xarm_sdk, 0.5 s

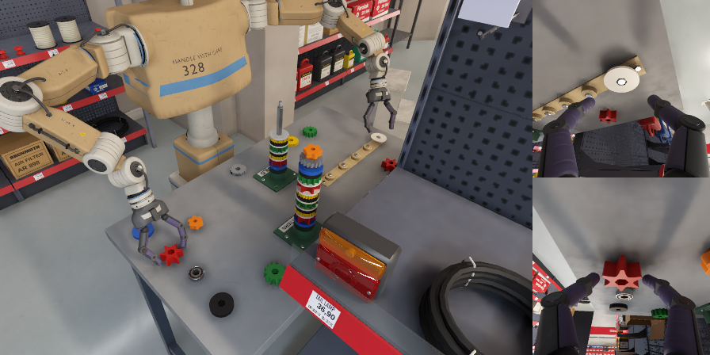R 420 -421 25, 50 1 -87, -3 100 0, 60, tips 0 -39 146, 0 38 147. L 522 462 64, 42 -25 -87, 50 87 -1, 75, tips 0 46 146, 0 -46 147. Base. Camera 987 -646 754, -53 55 -65, 71 70 1
right.set_servo_cartesian([419.7, -421.2, 25.3, -179.9, 29.8, -178.2])
right.set_gripper_position(405)
right.move_thumb(0.0, -38.7, 145.7)
right.move_index(0.0, 38.1, 146.9)
left.set_servo_cartesian([521.9, 462.1, 64.2, -179.3, 29.7, 150.4])
left.set_gripper_position(503)
left.move_thumb(0.0, 45.7, 146.1)
left.move_index(0.0, -45.5, 146.8)
base.move(0.0, 0.0, 0.0)

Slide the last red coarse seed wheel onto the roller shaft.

right.set_servo_cartesian([419.3, -422.6, 25.3, -180.0, 29.8, -178.3])
right.set_gripper_position(238)
right.move_thumb(0.0, -25.5, 145.8)
right.move_index(0.0, 25.1, 146.9)
left.set_servo_cartesian([521.8, 462.1, 64.3, -179.4, 29.7, 150.4])
left.move_thumb(0.0, 45.6, 146.2)
left.move_index(0.0, -45.4, 146.8)
